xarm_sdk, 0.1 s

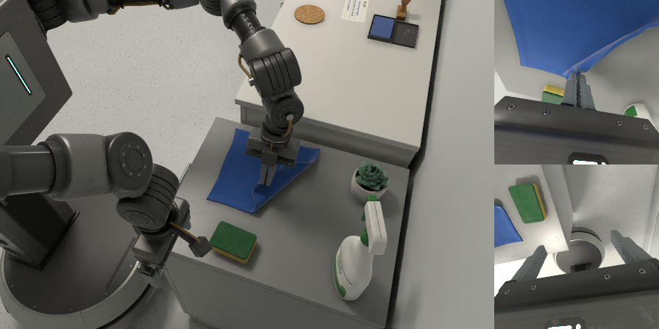R 511 -96 178, 0 0 -100, 0 -100 0, 110. L 609 179 74, -3 -29 -96, 100 4 -5, 3. Camera 740 -319 886, -19 53 -83, 94 34 0
right.set_servo_cartesian([510.9, -96.1, 178.3, 180.0, 0.1, 0.0])
right.set_gripper_position(850)
left.set_servo_cartesian([609.3, 179.3, 73.6, -177.2, 16.6, 93.0])
left.set_gripper_position(25)

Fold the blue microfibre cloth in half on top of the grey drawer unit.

right.set_servo_cartesian([510.7, -96.2, 178.3, 180.0, 0.0, 0.0])
left.set_servo_cartesian([563.5, 180.3, 87.2, -178.1, 9.6, 92.8])
left.set_gripper_position(30)
